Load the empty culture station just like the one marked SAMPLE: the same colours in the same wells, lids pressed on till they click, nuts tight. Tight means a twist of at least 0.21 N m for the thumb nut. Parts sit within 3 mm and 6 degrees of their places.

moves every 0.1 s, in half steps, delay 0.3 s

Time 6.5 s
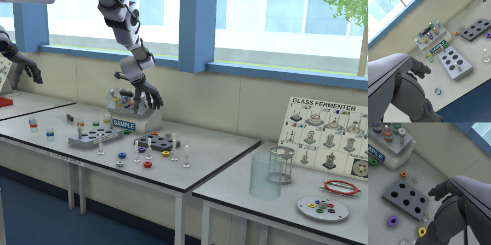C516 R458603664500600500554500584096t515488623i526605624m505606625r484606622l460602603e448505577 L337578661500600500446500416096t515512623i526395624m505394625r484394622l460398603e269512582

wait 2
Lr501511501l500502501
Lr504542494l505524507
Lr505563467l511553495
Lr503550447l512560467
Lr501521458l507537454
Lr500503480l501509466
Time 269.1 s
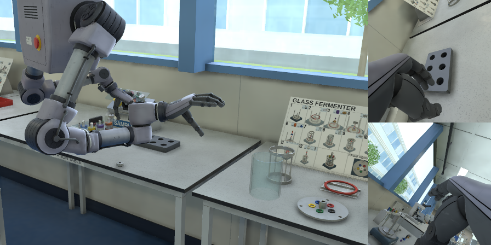C516 R520581547586550489550413494096t515488623i526605624m505606625r484606622l460602603e408583496 L430623697500600500400500497036t515479625i523428625m505428626r489460566l473462560e340586653

B447472500
B454475500
L502498504 B461479500
B471484500
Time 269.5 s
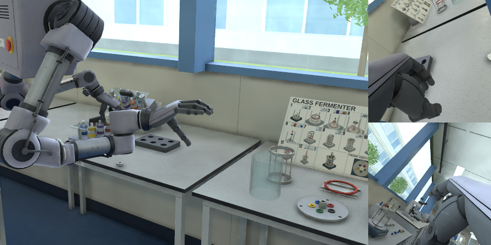C516 R509581522586550489550413494096t515488623i526605624m505606625r484606622l460602603e398582472 L419623672500600500400500497036t515479625i523428625m505428626r489460566l473462560e329586628

B483491500
hold
hold
L517504491500502500500 B500500500
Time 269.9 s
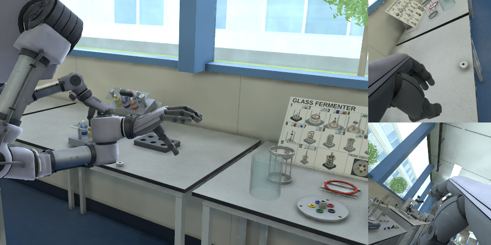C516 R501581504586550489550413494096t515488623i526605624m505606625r484606622l460602603e390582454 L411624654500600500400500497036t515479625i523428625m505428626r489460566l473462560e322586610

L532514474500506500500t500502500i500498500m500498500
L549534455500508500500
L558548450500510500500
L564558446500510500500
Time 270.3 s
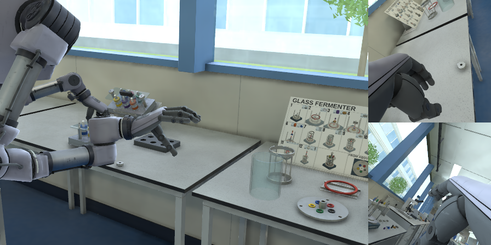C516 R500581504586550489550413494096t515488623i526605624m505606625r484606622l460602603e389582452 L412624653500600501400500498036t515479625i523428625m505428626r489460566l473462560e323587607

L564564444500512500500
L562562446500512500500
L555556454500510500500
L540544467500506500500
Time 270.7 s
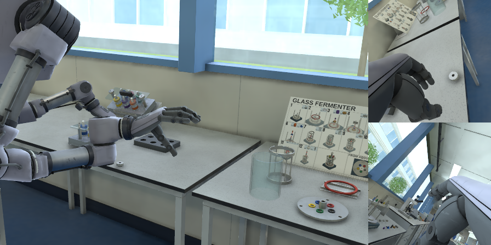C516 R500581503586550489549413494096t515488623i526605624m505606625r484606622l460602603e389583452 L423633643500600500400500504040t515481625i523426625m505426626r489460566l473462560e341596592

L528534478500504500500
L513518491
hold
L500500500
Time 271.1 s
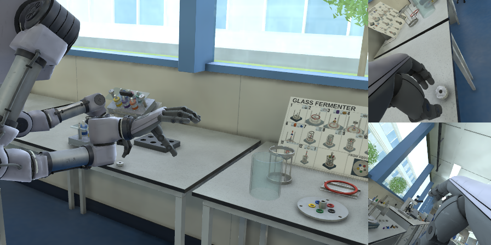C516 R500581503586550489549413494096t515488623i526605624m505606625r484606622l460602603e389583452 L434644633500600499401500511040t515481625i523426625m505426626r489460566l473462560e356598580

hold
hold
L500508498
L500516496
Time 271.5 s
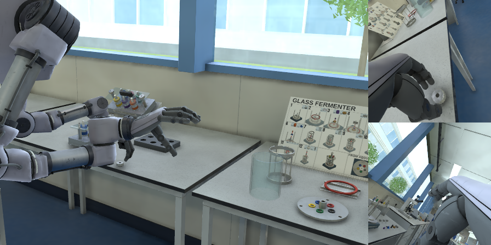C516 R500581503586550489550413494096t515488623i526605624m505606625r484606622l460602603e389582452 L436647631500600500401500512040t515481625i523426625m505426626r489460566l473462560e358598579

L500522494502500500500
L500520496
L502516498
L502510500
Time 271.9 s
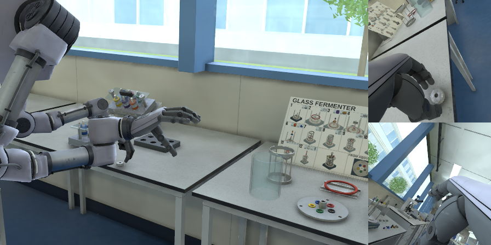C516 R500581503586550489550413494096t515488623i526605624m505606625r484606622l460602603e389582452 L436649631500600500401500512040t515481625i523426625m505426626r489460566l473462560e358598579

L500506500
L500502500
hold
hold
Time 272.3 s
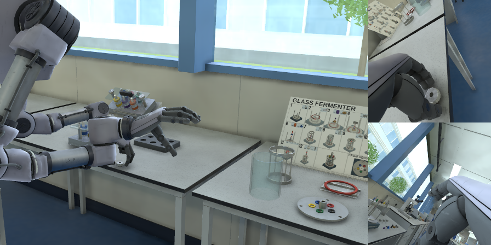C516 R500581503586550489550413494096t515488623i526605624m505606625r484606622l460602603e389582452 L437652630500600501401500512040t515481625i523426625m505426626r489460566l473462560e358598578

Lt500495500i500504500m500504500
Lt500492500i499507500m500508500
Lt500489500i499510500m500510500
Li499508500m500506500
Li499506500m500506500
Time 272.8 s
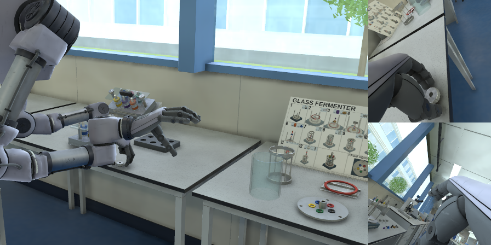C516 R500581503586550489550413494096t515488623i526605624m505606625r484606622l460602603e389582452 L437653630500600501401500512038t515480625i523427625m505427626r489460566l473462560e358598578

Lt501491497i500505498m500505498
Lt503474490i499513495m500512494r500500498l500500498
Lt505461481i498519492m500518490r500500497
L498494504i498520493l500500497
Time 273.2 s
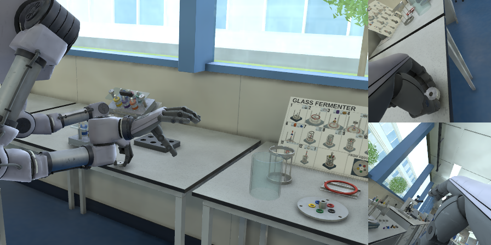C516 R500581503586550489550413494096t515488623i526605624m505606625r484606622l460602603e389582452 L437653630500600501401500512023t515473625i522435626m505436626r489460566l473462560e358598578

L493482510t505461481i498522492m500518491r500500497
L481470521r500500497l500500498
L463460536t505464482l500500498
L448454555t505466484i498520492m500516492r500499497l500500498
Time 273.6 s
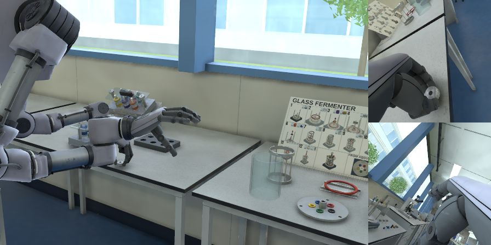C516 R500581503586550489550413494096t515488623i526605624m505606625r484606622l460602603e389582452 L436652631500600501401500512019t515469624i522434625m505437625r489460563l473462557e358598578

L437452570t504468486i498519493m500515493l500500498
L431456577498498500500t504470487i499518494m500514494r500499497l500499498
L426458581i499517494l500499498
L426458583t504471488r500499498l500499498
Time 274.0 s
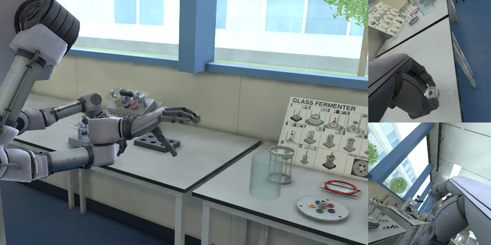C516 R500581503586550489550413494096t515488623i526605624m505606625r484606622l460602603e389582452 L428643640500600501401500512019t515469624i522435625m505437625r488459559l473462554e350597586

L428460581t504472489m500513494
L427462577r500499499l500499499
L423460577500498500500i499516495
L423460577
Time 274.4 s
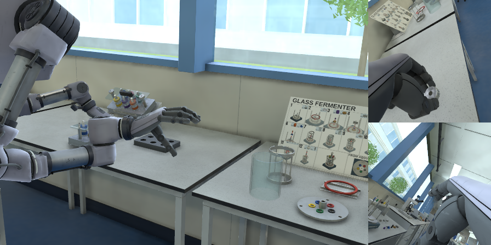C516 R500581503586550489550413494096t515488623i526605624m505606625r484606622l460602603e389582452 L413634657500600500401500512019t514470624i522435625m505437625r488458556l473461552e330590607

L422460579
L424466581
L431472575
L446486560500498498500
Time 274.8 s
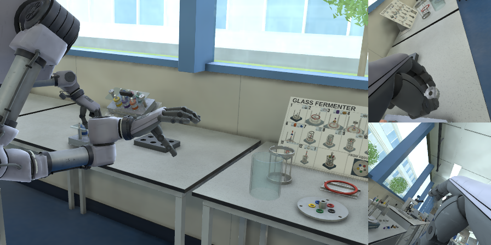C516 R500581503586550489550413494096t515488623i526605624m505606625r484606622l460602603e389582452 L397626673500600500401500511019t514470624i522435625m505437625r488457556l472460551e312571626

L461500543
L478508525
L491506509
L498502502500500502500
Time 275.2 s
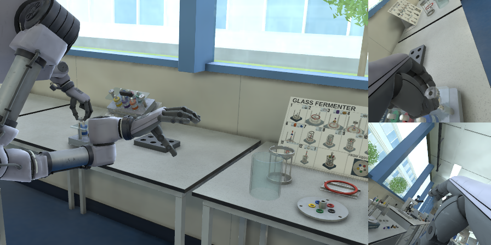C516 R500581503586550489550413494096t515488623i526605624m505606625r484606622l460602603e389582452 L383621687501600500400501510019t514470624i522435625m505437625r488457556l472460551e303550638

L500500500t505472488i499517494
hold
hold
L500502498500500498500t505469487i498518493m500514493
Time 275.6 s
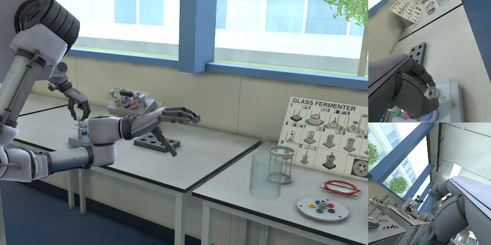C516 R500581503586550489550413494096t515488623i526605624m505606625r484606622l460602603e389582452 L381622689500600500400500510019t514470624i522435625m505437625r488457556l472460551e304550638

L498506496i498519493m500515493
L498508494498500498500t505468486
L500510496t504467485
L500510500500500498500
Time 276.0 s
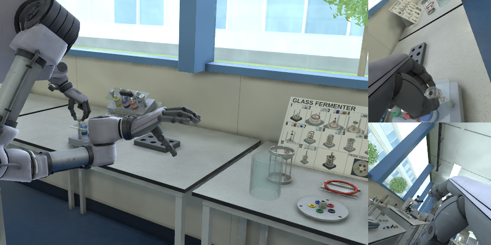C516 R500581503586550489550413494096t515488623i526605624m505606625r484606622l460602603e389582452 L381623689501600500400501510019t515470624i522435625m505437625r488457556l472460551e304550638

L500512500
L500512500
L502510500
L502510500
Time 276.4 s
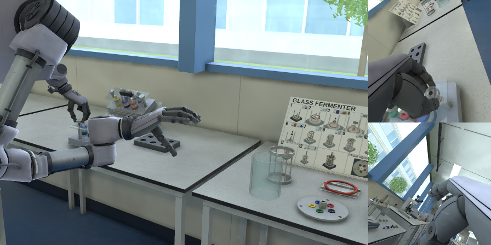C516 R500581503586550489550413494096t515488623i526605624m505606625r484606622l460602603e389582452 L381625689502600500401502510019t515470624i522435625m505437625r488457556l472460551e304551637

L500510500
L500510500t505468486
L500510500
L502510500
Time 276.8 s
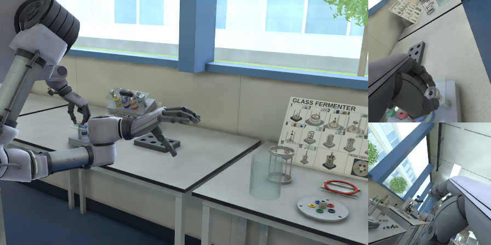C516 R500581503586550489550413494096t515488623i526605624m505606625r484606622l460602603e389582452 L381627689502600500401502510019t515470624i522435625m505437625r488457556l472460551e305554636

L500500500
hold
hold
L502500500
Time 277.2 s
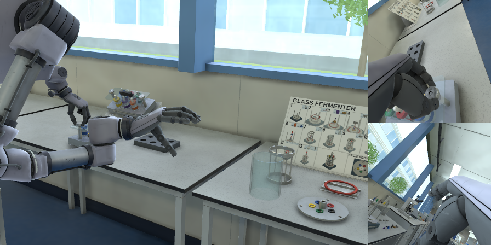C516 R500581503586550489550413494096t515488623i526605624m505606625r484606622l460602603e389582452 L381628689502600500401502510019t515470624i522435625m505438624r488457556l472460551e306556636

hold
hold
L502500500500516500500
L500500500500530500500m500513494
L502500500500536500500
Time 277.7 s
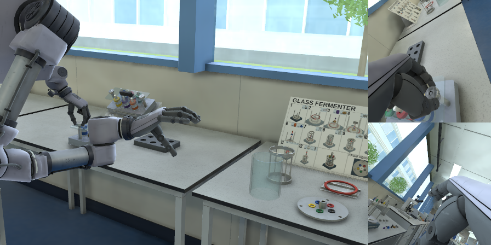C516 R500581503586550489550413494096t515488623i526605624m505606625r484606622l460602603e389582452 L381628689502600500401502510019t515470624i522435625m505437625r488457556l472460551e306556636

L502500500500538500500
L502500500500540500500
L502502498500536500500
L502502498500522500500
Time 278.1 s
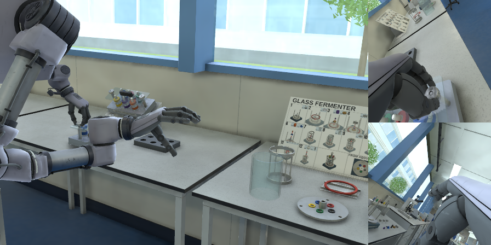C516 R500581503586550489550413494096t515488623i526605624m505606625r484606622l460602603e389582452 L381628689502600500405502530019t516470624i522435625m505438625r488457556l472460551e310559637

hold
hold
L504500496500502502500t503476491i499514495m500509496
L508500495502502504500t501491498i500505499m500503499
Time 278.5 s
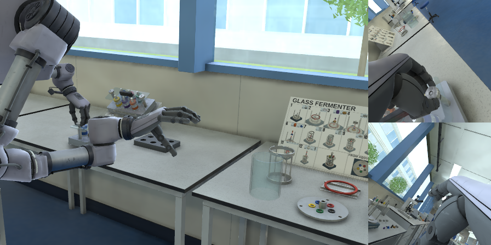C516 R500581503586550489550413494096t515488623i526605624m505606625r484606622l460602603e389582452 L381628689502600499413502549019t516470624i522435625m505438624r488457556l472460551e318563638

L517502489t501500500i500499500m500499500
L523502488t500499500
L530502496t500497499i500497500m500498500
L534502504t500494499m500498500
